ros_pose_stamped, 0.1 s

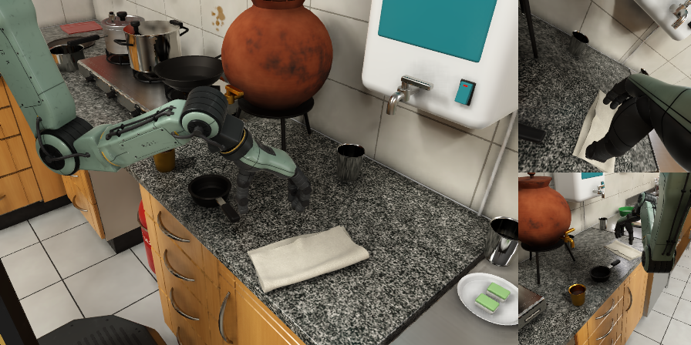R 414 -388 129, 0 0 -100, 93 -37 0, 90, tips 20 2 149, 27 111 150, 5 111 150, -16 111 145. Camera -60 -937 679, 53 65 -55, 77 -63 0
pose: {position: {x: 0.4142, y: -0.3881, z: 0.1286}, orientation: {x: -0.829, y: -0.559, z: 0.001, w: 0.000}}
gripper: {position: 0.0899}
thumb: {thumb_x: 0.0196, thumb_y: 0.0020, thumb_z: 0.1491}
index: {index_x: 0.0268, index_y: 0.1108, index_z: 0.1503}
middle: {middle_x: 0.0051, middle_y: 0.1112, middle_z: 0.1500}
ring: {ring_x: -0.0162, ring_y: 0.1114, ring_z: 0.1452}

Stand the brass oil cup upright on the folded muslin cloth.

pose: {position: {x: 0.4136, y: -0.3748, z: 0.1295}, orientation: {x: -0.839, y: -0.545, z: 0.000, w: 0.000}}
thumb: {thumb_x: 0.0198, thumb_y: 0.0018, thumb_z: 0.1492}
index: {index_x: 0.0269, index_y: 0.1106, index_z: 0.1503}
middle: {middle_x: 0.0050, middle_y: 0.1119, middle_z: 0.1500}
ring: {ring_x: -0.0163, ring_y: 0.1118, ring_z: 0.1452}
